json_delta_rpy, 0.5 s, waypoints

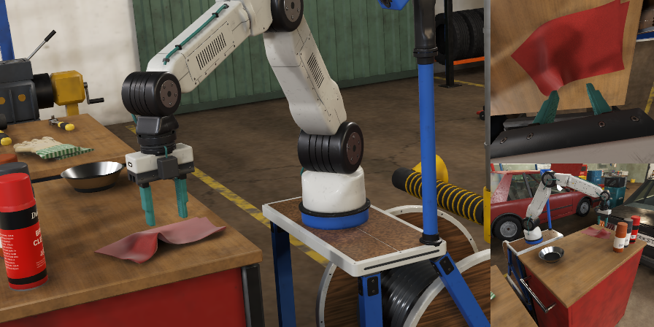R 764 341 1054, 0 1 -100, -99 -13 0, 53. Camera 1098 1669 1493, -34 -91 -25, -93 37 -9

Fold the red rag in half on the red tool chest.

{"arm": {"position": {"x": 64.7, "y": 11.2, "z": -45.8}, "rotation": {"roll": -0.1, "pitch": 0.0, "yaw": 11.8}, "grip": 0.07}}
